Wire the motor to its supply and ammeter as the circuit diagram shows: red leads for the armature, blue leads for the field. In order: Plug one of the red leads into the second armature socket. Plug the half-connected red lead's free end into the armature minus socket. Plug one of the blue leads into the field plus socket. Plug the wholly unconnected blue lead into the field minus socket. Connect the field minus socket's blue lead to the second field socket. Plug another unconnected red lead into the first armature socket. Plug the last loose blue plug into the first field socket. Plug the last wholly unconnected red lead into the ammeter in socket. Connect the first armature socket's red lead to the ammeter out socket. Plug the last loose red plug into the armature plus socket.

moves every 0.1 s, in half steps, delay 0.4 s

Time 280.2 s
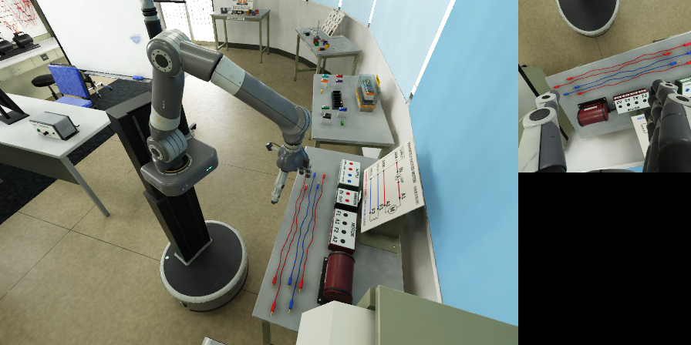C545 R525677403500600500563500578152t500408676i530590678m500590678r470590678e439564424

hold
B500500502
B500500507
B500500515
B500500523
B500500530
R501500503 B500500536
B500500543
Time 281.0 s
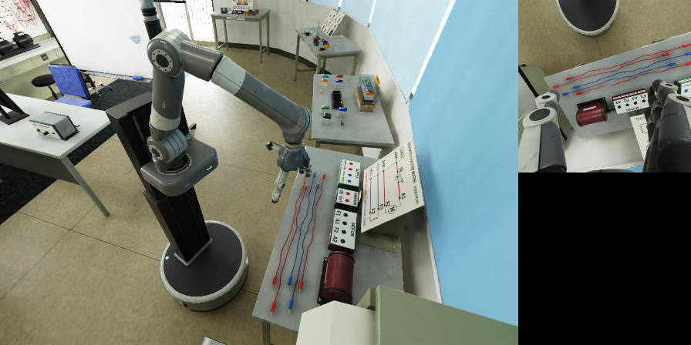C545 R525677405500600500562500579152t500408676i530590678m500590678r470590678e439564424

B500500549
B500500555
B500500560
B500500565
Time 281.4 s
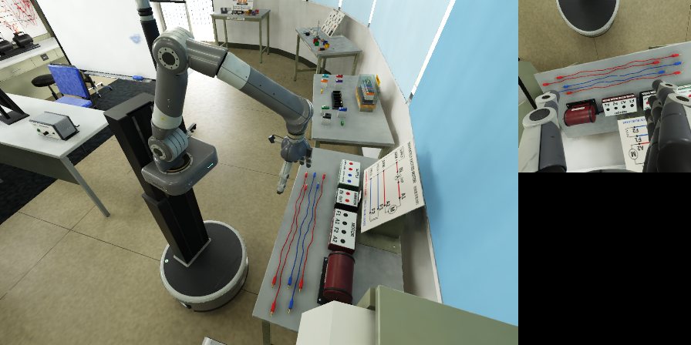C545 R529677418500600500554500584152t500408676i530590678m500590678r470590678e441564428

R499500502 B500500568
B500500572
B500500576
B500500579
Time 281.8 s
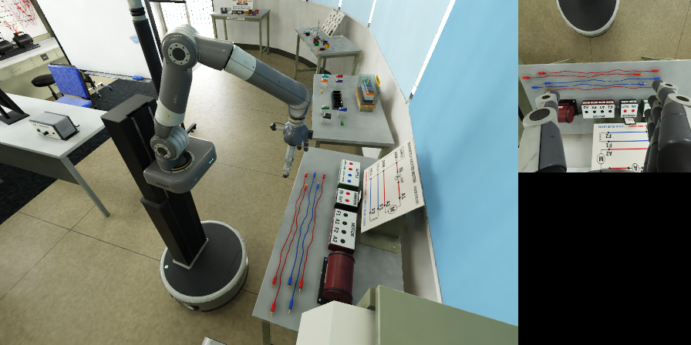C545 R532677443500600500538500593152t500408676i530590678m500590678r470590678e444564436

B500500580
B500500581
B500500582
B500500582
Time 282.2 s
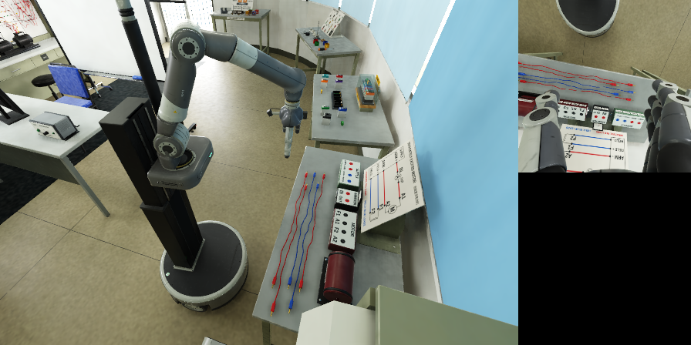C545 R530677474500600500516500599152t500408676i530590678m500590678r470590678e445564448

B500500581
B500500579
B500500577
B500500574
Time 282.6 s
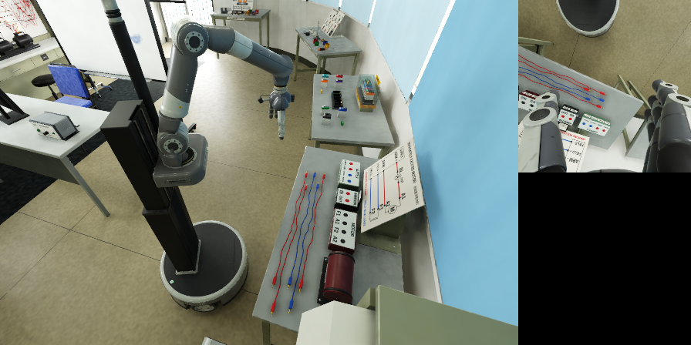C545 R519677508500600500490500600152t500408676i530590678m500590678r470590678e444564460

B500500571
B500500566
B500500562
B500500557
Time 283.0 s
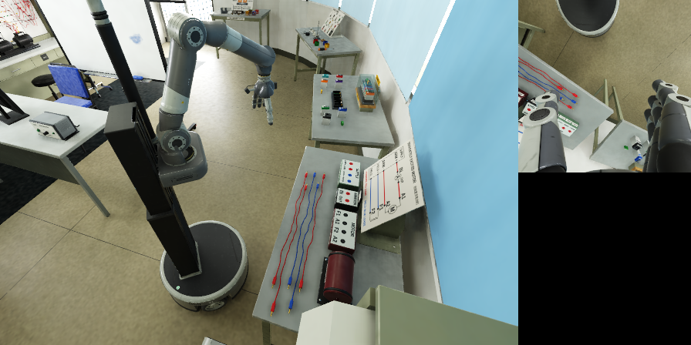C545 R501677536500600499467501594152t500408676i530590678m500590678r470590678e439564472

B500500551
B500500545
B500500539
B500500533
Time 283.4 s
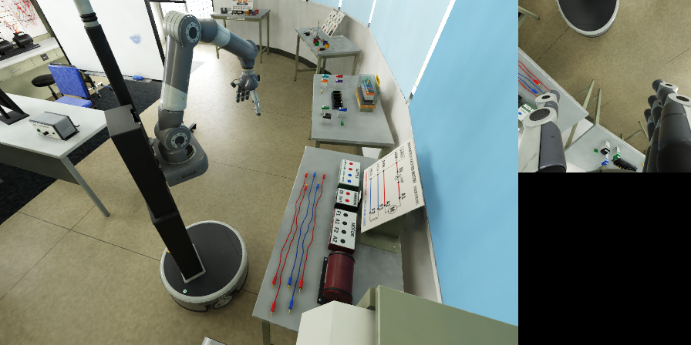C545 R481677556500600500448501586152t500408676i530590678m500590678r470590678e434564481

R503500499 B500500526
B500500518
R504498497 B500500510
B501500504
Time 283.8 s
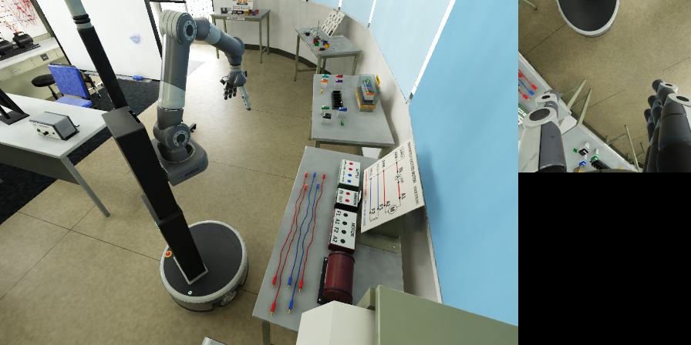C545 R466677567500600500437501578152t500408676i530590678m500590678r470590678e428564487

B508500501
B520500499
B533500499
R504504505 B544500499
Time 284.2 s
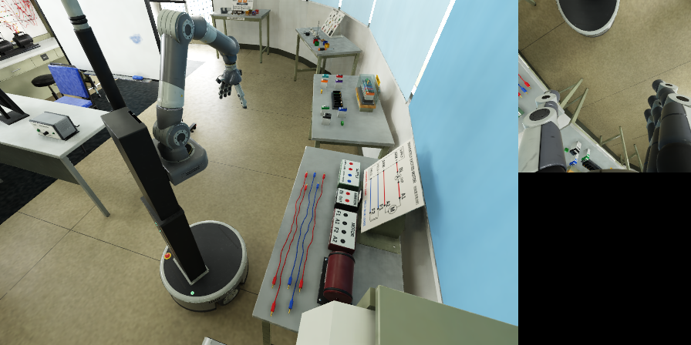C545 R461677570500600500434501575152t500408676i530590678m500590678r470590678e426564488

B552500500
B558500500
B560500500
B559500500
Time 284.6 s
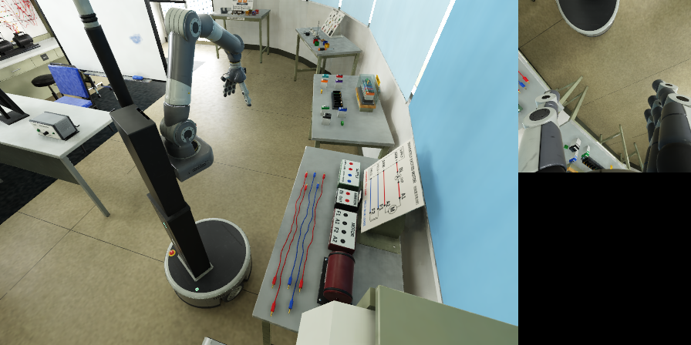C545 R469677577500600500434500575152t500408676i530590678m500590678r470590678e432564494

B556500500
B550500500
B540500500
B528500500
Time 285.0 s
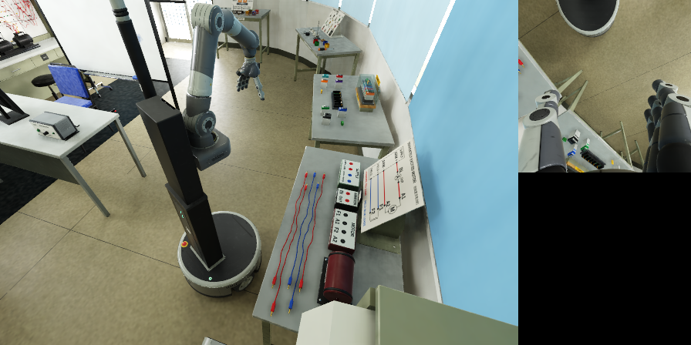C545 R488677595500600500434500575152t500408676i530590678m500590678r470590678e451564511

B515500500
B504500496
B499500485
B499500471
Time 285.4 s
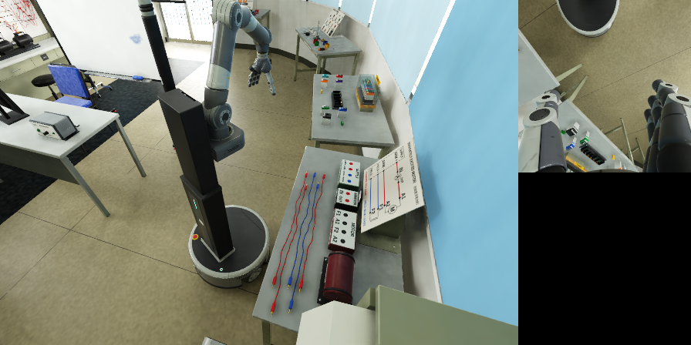C545 R504677608500600499434500575152t500408676i530590678m500590678r470590678e467564525

R505500498 B500500457
B500500445
B500500436
R499500497 B500500431
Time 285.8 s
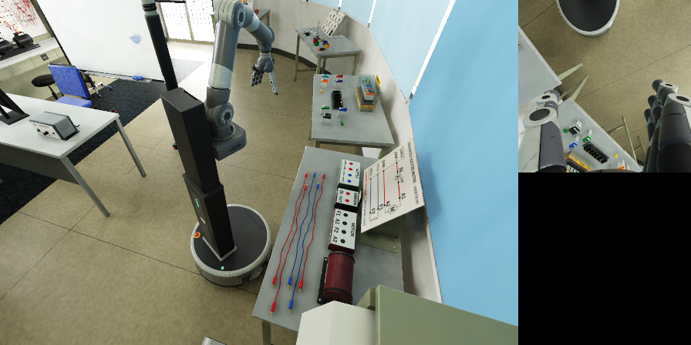C545 R508677607500600500436501577152t500408676i530590678m500590678r470590678e471564527

B500500430
B500500433
B500500439
B500500448
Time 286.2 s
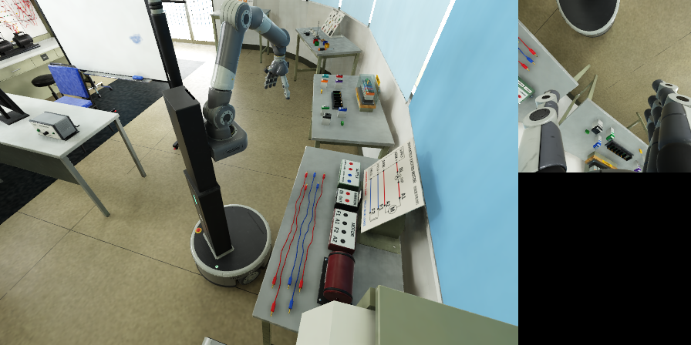C545 R528677593500600500451500587152t500408676i530590678m500590678r470590678e477564521

B500500459
R499500502 B500500473
B500500488
R498500504
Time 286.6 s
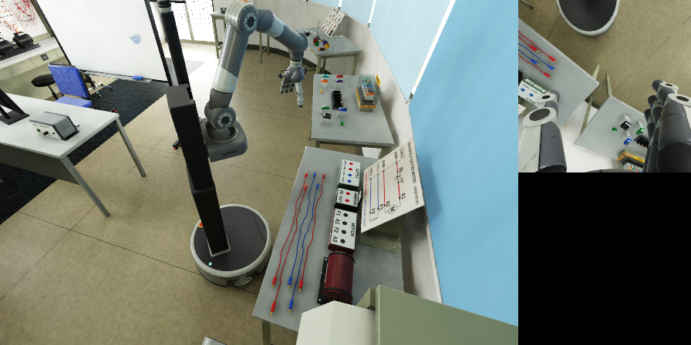C545 R548677572500600500469500595152t500408676i530590678m500590678r470590678e483564513

hold
hold
hold
hold
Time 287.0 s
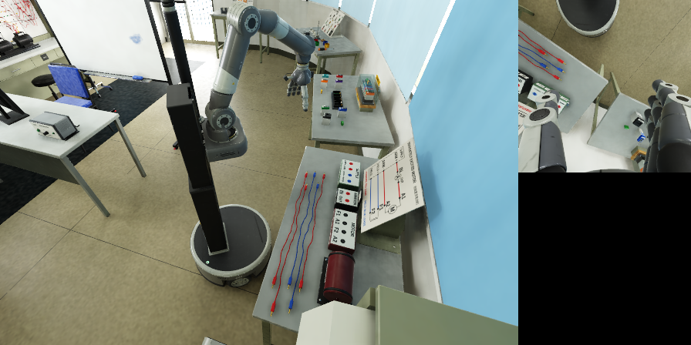C545 R553677565500600500475500597152t500408676i530590678m500590678r470590678e485564508

R500508500e500508500
R500524500e500524500
R500540500e500538500
R500548500e502544501
R500550500e504544502
